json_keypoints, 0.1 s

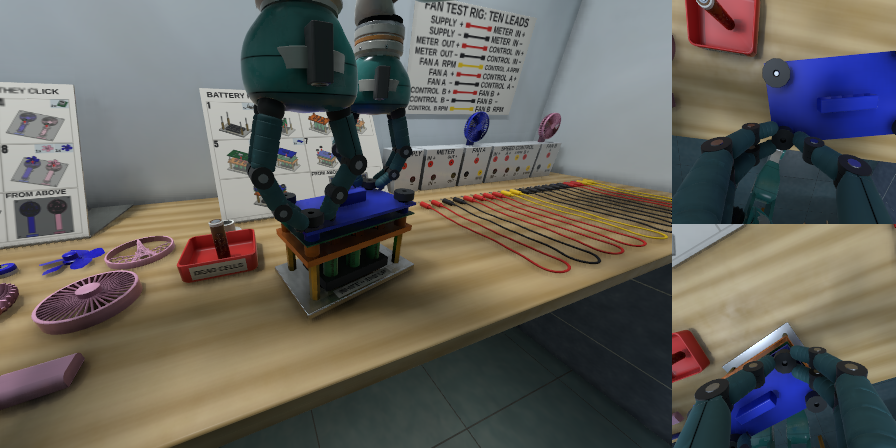R 526 -95 124, 0 1 -100, -8 -100 -1, 16, tips 0 -18 145, 12 15 146, -12 15 146. L 404 -7 123, 0 -1 -100, 33 -94 1, 15, tips 0 18 146, 12 -14 146, -12 -15 146. Head -6 25. Camera 195 -10 203, 90 -9 -42, -10 -99 0
{"right": {"points": [526.3, -95.9, 243.9, 527.6, -77.2, 124.1, 524.9, -112.8, 123.8], "thumb": [0.0, -17.7, 145.0], "index": [11.5, 14.7, 145.6], "middle": [-11.5, 15.3, 145.8]}, "left": {"points": [404.0, -6.2, 243.4, 409.8, -23.6, 123.5, 398.2, 9.6, 123.3], "thumb": [0.0, 17.6, 145.6], "index": [11.5, -14.5, 145.8], "middle": [-11.5, -14.9, 146.3]}, "head": [-0.104, 0.436]}

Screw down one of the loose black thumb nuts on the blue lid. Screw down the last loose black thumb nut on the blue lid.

{"right": {"points": [526.2, -95.9, 244.9, 527.0, -84.7, 125.0, 525.3, -105.1, 124.8], "thumb": [0.0, -9.1, 142.1], "index": [11.5, 10.1, 144.1], "middle": [-11.5, 10.6, 144.2]}, "left": {"points": [403.4, -4.6, 244.4, 406.9, -14.5, 124.4, 400.1, 5.1, 124.3], "thumb": [0.0, 3.5, 140.0], "index": [11.5, -8.1, 143.7], "middle": [-11.5, -6.9, 143.4]}}
